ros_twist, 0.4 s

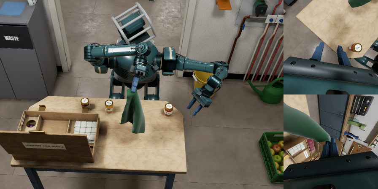R 490 2 403, 79 -21 -58, 62 26 74, 2. L 437 327 190, 27 -46 -85, -87 -50 0, 40. Base. Camera 1552 27 1586, -66 1 -75, -2 100 3

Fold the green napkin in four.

right_twist: {linear: {x: 0.000, y: 0.000, z: 0.000}, angular: {x: 0.00, y: 0.00, z: 0.00}}
right_gripper: {position: 0.000}
left_twist: {linear: {x: 0.000, y: 0.000, z: 0.000}, angular: {x: 0.00, y: 0.00, z: 0.00}}
left_gripper: {position: 0.040}
cmd_vel: {linear: {x: 0.000, y: 0.000}, angular: {z: 0.000}}
